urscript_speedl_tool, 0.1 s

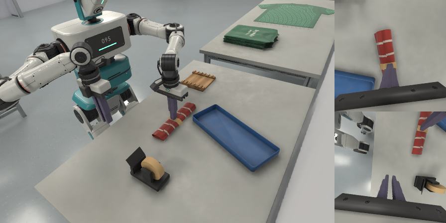R -270 531 631, 7 100 -5, 79 -9 -60, 12. L -21 631 739, 0 100 0, -80 0 60, 0. Base. Camera 659, -5 63 77, 100 8 0

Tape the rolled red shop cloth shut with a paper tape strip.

speedl(in_tool([0.000, 0.000, 0.000, 0.00, 0.00, 0.00]), a=5) # right
rq_move(230) # right
speedl(in_tool([0.000, -0.020, 0.000, 0.00, 0.00, 0.00]), a=5) # left
rq_move(255) # left
set_base([0.000, 0.000, 0.00])
